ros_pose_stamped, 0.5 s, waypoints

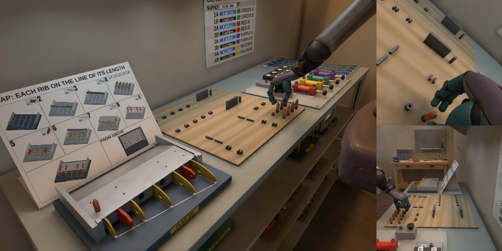R 465 -308 56, 0 0 -100, 100 2 0, 21, tips 15 29 125, 24 64 126, 6 65 125, -10 40 66, -22 39 60. Base. Camera 76 590 444, 63 -62 -46, -72 -69 -7
pose: {position: {x: 0.4651, y: -0.3082, z: 0.0558}, orientation: {x: -0.700, y: -0.714, z: 0.000, w: 0.000}}
gripper: {position: 0.0209}
thumb: {thumb_x: 0.0147, thumb_y: 0.0287, thumb_z: 0.1248}
index: {index_x: 0.0235, index_y: 0.0644, index_z: 0.1255}
middle: {middle_x: 0.0062, middle_y: 0.0647, middle_z: 0.1253}
ring: {ring_x: -0.0101, ring_y: 0.0398, ring_z: 0.0662}
little: {little_x: -0.0215, little_y: 0.0387, little_z: 0.0597}
base: {forward: 0.0000, left: 0.0000, turn_left: 0.000}

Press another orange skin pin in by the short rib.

pose: {position: {x: 0.4637, y: -0.3067, z: 0.0478}, orientation: {x: -0.700, y: -0.714, z: 0.000, w: 0.000}}
gripper: {position: 0.0207}
thumb: {thumb_x: 0.0145, thumb_y: 0.0296, thumb_z: 0.1238}
index: {index_x: 0.0235, index_y: 0.0650, index_z: 0.1246}
middle: {middle_x: 0.0062, middle_y: 0.0648, middle_z: 0.1255}
ring: {ring_x: -0.0101, ring_y: 0.0397, ring_z: 0.0662}
little: {little_x: -0.0213, little_y: 0.0387, little_z: 0.0597}
base: {forward: 0.0000, left: 0.0001, turn_left: 0.000}
